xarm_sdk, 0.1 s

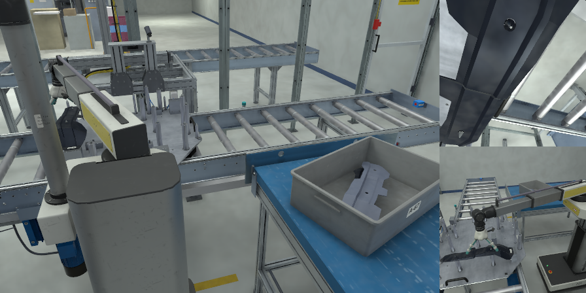R 958 333 247, 0 13 -99, 8 99 13, 142, tips 0 -109 127, 95 55 129, -95 55 129. Camera -822 -36 890, 85 -24 -47, -28 -96 0
arm.set_servo_cartesian([958.2, 332.5, 246.9, 172.5, -0.3, 175.6])
arm.set_gripper_position(850)
arm.move_thumb(0.0, -109.0, 127.4)
arm.move_index(95.4, 55.3, 128.8)
arm.move_middle(-95.3, 55.3, 128.8)

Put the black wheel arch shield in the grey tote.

arm.set_servo_cartesian([958.3, 332.7, 219.1, 172.4, -0.3, 175.6])
arm.move_thumb(0.0, -109.0, 127.6)
arm.move_index(95.1, 55.3, 129.0)
arm.move_middle(-96.1, 54.9, 128.6)
